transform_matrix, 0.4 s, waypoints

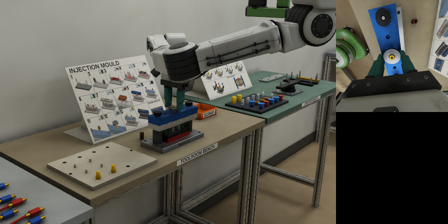R 780 -112 143, 0 0 -100, 95 -31 0, 45. Base. Camera 229 1244 570, 37 -88 -30, -92 -40 2
matrix: 0.310 0.951 -0.001 0.780 0.951 -0.310 0.001 -0.112 0.001 -0.001 -1.000 0.143; gripper: 0.045
base: 0.000 0.000 0.000

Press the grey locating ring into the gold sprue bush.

matrix: 0.310 0.951 0.000 0.780 0.951 -0.310 0.001 -0.112 0.001 -0.001 -1.000 0.127; gripper: 0.035
